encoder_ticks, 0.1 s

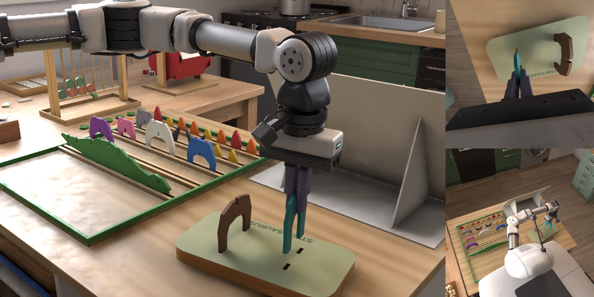R joints 20 92 92 77 87 88 77, 558 -516 125, 0 0 -100, -10 99 0, 6. Torso joints 649. Base. Camera -56 -838 487, 74 56 -37, 60 -80 0
2274,3094,3100,2926,3043,3051,2926,6,649,0,0,2048

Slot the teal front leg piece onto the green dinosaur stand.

2276,3087,3106,2923,3047,3046,2932,0,649,0,0,2048
